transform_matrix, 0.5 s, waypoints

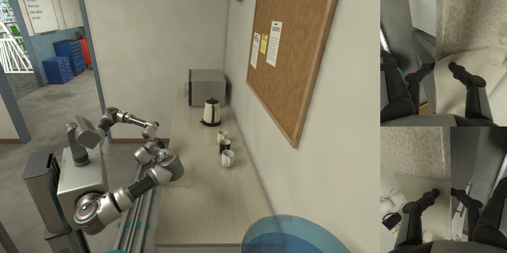R 442 71 911, 44 -18 -88, -81 34 -48, 17, tips 0 -18 145, 23 103 129, 0 17 147, -23 102 129. L 537 302 912, 44 -18 -88, 81 -34 48, 18, tips 0 19 145, 23 -100 131, 0 -17 147, -23 -98 134. Base. Camera 200 -967 1877, 33 81 -48, 92 -38 0
right matrix: -0.382 -0.811 0.443 0.442 -0.924 0.337 -0.180 0.071 -0.003 -0.478 -0.878 0.911; gripper: 0.017; thumb: 0.000 -0.018 0.145; index: 0.023 0.103 0.129; middle: 0.000 0.017 0.147; ring: -0.023 0.102 0.129
left matrix: 0.384 0.809 0.444 0.537 0.923 -0.338 -0.184 0.302 0.002 0.481 -0.877 0.912; gripper: 0.018; thumb: 0.000 0.019 0.145; index: 0.023 -0.100 0.131; middle: 0.000 -0.017 0.147; ring: -0.023 -0.098 0.134
base: 0.000 0.000 0.000

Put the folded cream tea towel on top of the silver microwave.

right matrix: -0.383 -0.815 0.435 0.438 -0.924 0.339 -0.177 0.073 -0.003 -0.470 -0.883 0.915; gripper: 0.000; thumb: 0.000 -0.007 0.145; middle: 0.000 0.007 0.147; ring: -0.023 0.103 0.129
left matrix: 0.385 0.811 0.439 0.534 0.923 -0.340 -0.181 0.304 0.003 0.475 -0.880 0.915; gripper: 0.001; thumb: 0.000 0.010 0.145; index: 0.023 -0.103 0.128; middle: 0.000 -0.008 0.147; ring: -0.023 -0.102 0.129
base: 0.000 0.001 0.000
